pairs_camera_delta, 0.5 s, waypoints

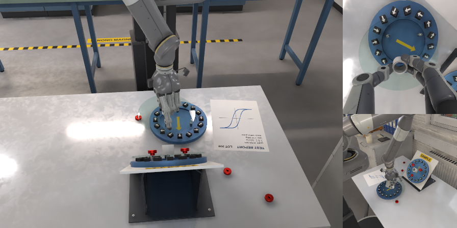R -25 -24 1139, -1 75 66, 45 59 -67, 27, tips 0 -27 175, 30 11 178, 0 24 178, -30 95 177. Base. Camera 1600, 1 -73 -69

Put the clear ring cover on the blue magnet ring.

position x=+46 y=-1 z=+10 rotation rx=+0.0 ry=-0.8 rz=-0.7 grip=-15 thumb thumb_x=+0 thumb_y=+17 thumb_z=-6 index index_x=+0 index_y=-12 index_z=-5 middle middle_x=+0 middle_y=-15 middle_z=-5 ring ring_x=+0 ring_y=+0 ring_z=+0 | base forward=+0 left=+0 turn_left=+0.0
